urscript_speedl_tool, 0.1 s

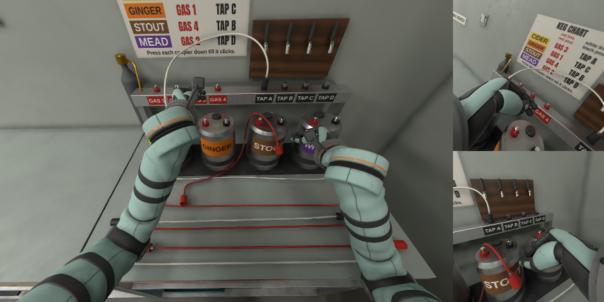R 187 307 355, -49 59 64, 72 -14 68, 0, tips 12 33 105, 17 43 106, 3 46 105. L -66 205 411, 57 27 78, 80 4 -60, 0, tips 12 -52 98, 17 -37 102, 4 -34 100. Base. Head 0 32. Camera 531, -1 71 70, 100 2 0

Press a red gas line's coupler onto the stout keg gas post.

speedl(in_tool([-0.033, -0.032, 0.008, -0.13, -0.13, 0.16]), a=5) # right
rq_move(151) # right
set_thumb([0.000, -0.053, 0.000]) # right
set_index([-0.005, 0.049, -0.002]) # right
set_middle([0.000, 0.037, 0.000]) # right
speedl(in_tool([0.000, 0.000, 0.000, 0.00, 0.00, 0.00]), a=5) # left
rq_move(255) # left
set_thumb([0.000, 0.000, 0.000]) # left
set_index([0.000, 0.000, 0.000]) # left
set_middle([0.000, 0.000, 0.000]) # left
set_base([0.000, 0.000, 0.00])
set_head([0.00, 0.00])
